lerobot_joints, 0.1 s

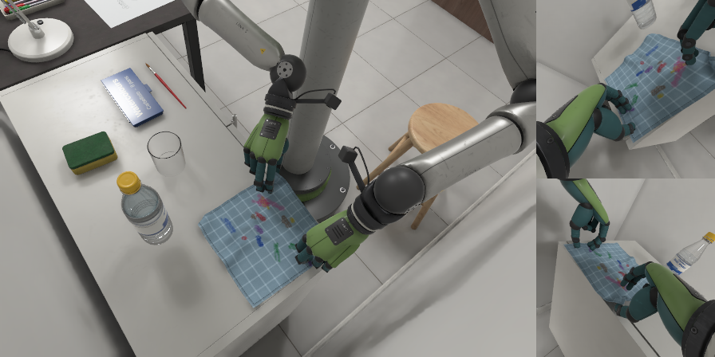R joints 56 -2 -100 86 3 -64 92, 459 225 24, 20 23 -95, 90 35 27, 36, tips 15 21 124, 24 73 125, 6 72 125, -10 41 65, -22 40 59. L joints 5 56 -16 99 55 -52 1, 499 395 16, -3 -1 -100, -96 26 3, 24, tips 15 -27 125, 23 -66 125, 7 -66 125, -10 -40 66, -21 -39 59. Camera 749 451 684, -38 -31 -87, -71 70 6
{"right_j1.pos": 56.1, "right_j2.pos": -1.8, "right_j3.pos": -99.8, "right_j4.pos": 86.3, "right_j5.pos": 2.7, "right_j6.pos": -63.9, "right_j7.pos": 91.8, "right_grip.pos": 38, "right_thumb_x.pos": 15.0, "right_thumb_y.pos": 21.1, "right_thumb_z.pos": 124.3, "right_index_x.pos": 23.5, "right_index_y.pos": 72.5, "right_index_z.pos": 125.4, "right_middle_x.pos": 6.2, "right_middle_y.pos": 72.4, "right_middle_z.pos": 125.1, "right_ring_x.pos": -10.1, "right_ring_y.pos": 40.5, "right_ring_z.pos": 64.9, "right_little_x.pos": -21.6, "right_little_y.pos": 39.7, "right_little_z.pos": 58.6, "left_j1.pos": 5.2, "left_j2.pos": 55.9, "left_j3.pos": -15.6, "left_j4.pos": 98.5, "left_j5.pos": 55.3, "left_j6.pos": -51.7, "left_j7.pos": 0.8, "left_grip.pos": 25, "left_thumb_x.pos": 14.7, "left_thumb_y.pos": -26.9, "left_thumb_z.pos": 124.7, "left_index_x.pos": 23.4, "left_index_y.pos": -66.3, "left_index_z.pos": 125.1, "left_middle_x.pos": 6.8, "left_middle_y.pos": -66.4, "left_middle_z.pos": 124.9, "left_ring_x.pos": -9.8, "left_ring_y.pos": -39.8, "left_ring_z.pos": 66.0, "left_little_x.pos": -21.4, "left_little_y.pos": -39.3, "left_little_z.pos": 59.2}

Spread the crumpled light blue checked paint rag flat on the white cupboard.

{"right_j1.pos": 55.0, "right_j2.pos": -1.5, "right_j3.pos": -98.4, "right_j4.pos": 87.2, "right_j5.pos": 2.1, "right_j6.pos": -64.8, "right_j7.pos": 90.2, "right_grip.pos": 38, "right_thumb_x.pos": 15.1, "right_thumb_y.pos": 20.5, "right_thumb_z.pos": 124.3, "right_index_x.pos": 24.2, "right_index_y.pos": 72.8, "right_index_z.pos": 125.0, "right_middle_x.pos": 6.1, "right_middle_y.pos": 72.4, "right_middle_z.pos": 125.0, "right_ring_x.pos": -10.1, "right_ring_y.pos": 40.5, "right_ring_z.pos": 66.4, "right_little_x.pos": -21.3, "right_little_y.pos": 39.7, "right_little_z.pos": 58.7, "left_j1.pos": 5.2, "left_j2.pos": 55.9, "left_j3.pos": -15.6, "left_j4.pos": 98.5, "left_j5.pos": 55.3, "left_j6.pos": -51.7, "left_j7.pos": 0.8, "left_grip.pos": 25, "left_thumb_x.pos": 14.9, "left_thumb_y.pos": -26.9, "left_thumb_z.pos": 124.7, "left_index_x.pos": 23.9, "left_index_y.pos": -65.9, "left_index_z.pos": 125.0, "left_middle_x.pos": 6.8, "left_middle_y.pos": -65.9, "left_middle_z.pos": 124.8, "left_ring_x.pos": -9.8, "left_ring_y.pos": -39.9, "left_ring_z.pos": 66.5, "left_little_x.pos": -21.2, "left_little_y.pos": -39.3, "left_little_z.pos": 59.3}
